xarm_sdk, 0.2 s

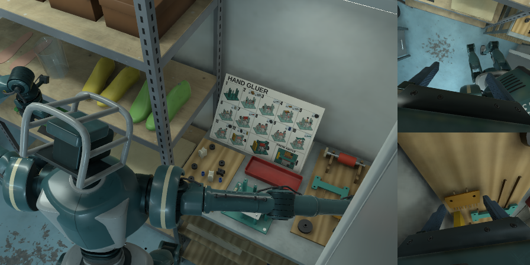R 254 -817 39, 39 -13 -91, 31 95 0, 87. L 229 221 432, 0 0 -100, -34 -94 0, 110. Base. Camera -501 -402 1421, 61 10 -79, 14 -99 -2
right.set_servo_cartesian([254.1, -817.2, 39.5, -179.9, 23.9, 162.1])
right.set_gripper_position(673)
left.set_servo_cartesian([229.1, 221.5, 432.0, 180.0, 0.2, -19.9])
left.set_gripper_position(850)
base.move(0.0, 0.0, 0.0)

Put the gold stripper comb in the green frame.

right.set_servo_cartesian([254.1, -817.2, 33.5, -179.9, 23.9, 162.1])
base.move(-0.1, -0.2, 0.0)
